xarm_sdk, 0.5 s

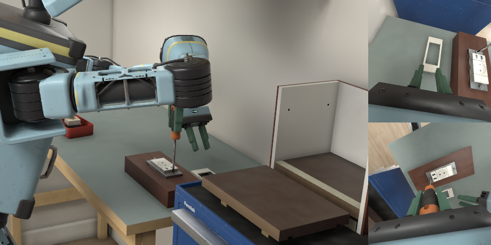R 429 -51 203, 1 0 -100, -4 100 0, 33. L 561 78 86, 12 -63 -77, -98 -18 0, 30. Base. Camera -88 -1563 728, 32 90 -31, 95 -32 5
right.set_servo_cartesian([429.5, -51.1, 203.2, 179.9, 0.4, -177.5])
right.set_gripper_position(252)
left.set_servo_cartesian([560.8, 77.6, 85.7, -179.9, -39.8, -79.8])
left.set_gripper_position(230)
base.move(0.0, 0.0, 0.0)

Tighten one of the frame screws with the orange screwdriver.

right.set_servo_cartesian([429.9, -49.4, 198.6, 180.2, 0.6, -245.4])
right.set_gripper_position(0)
left.set_servo_cartesian([561.1, 77.4, 85.7, -179.8, -39.8, -79.8])
base.move(-0.1, -0.1, 0.0)
